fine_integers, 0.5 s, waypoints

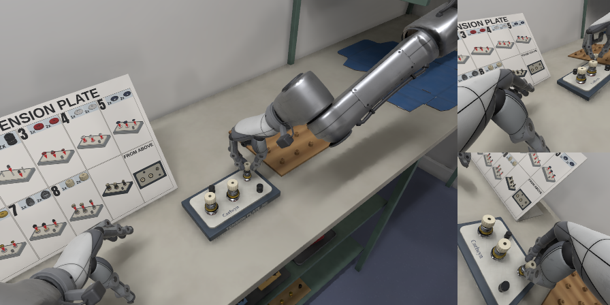R 558 -207 79, 0 1 -100, 93 36 0, 10, tips 16 36 134, 26 61 136, 7 63 135, -11 45 62. L 532 127 78, -6 -45 -89, -91 40 -15, 104, tips 9 10 133, 25 -112 135, 6 -113 135, -11 -113 131. Base. Camera 189 160 601, 56 -47 -68, -67 -74 -4
55806,-20709,7927,-17721,-25848,-54,972,1620,3602,13370,2621,6123,13577,719,6266,13513,-1081,4544,6237,53229,12693,7843,14850,-23644,5236,10370,877,991,13309,2487,-11246,13485,647,-11256,13531,-1137,-11328,13127,0,0,0

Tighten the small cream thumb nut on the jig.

55752,-20675,7880,-23948,-20347,-7,0,1592,4100,13304,2475,5652,13449,690,5912,13405,-1079,4547,6229,53231,12694,7801,14847,-23640,5250,10370,877,991,13309,2492,-11246,13485,647,-11256,13531,-1140,-11329,13127,-6,-2,-1
